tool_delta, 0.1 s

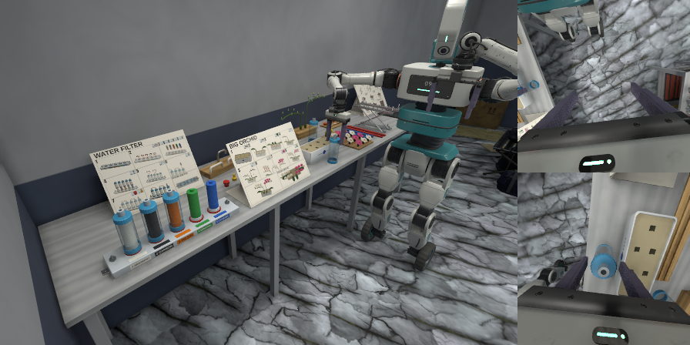R 411 583 1422, 0 100 -1, -67 0 74, 76. L 753 330 1080, 0 100 0, 66 0 -75, 128. Base. Camera 1516, -1 48 88, 100 2 0

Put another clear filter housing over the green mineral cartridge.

R500500500500500500460 L500500500 B500500500
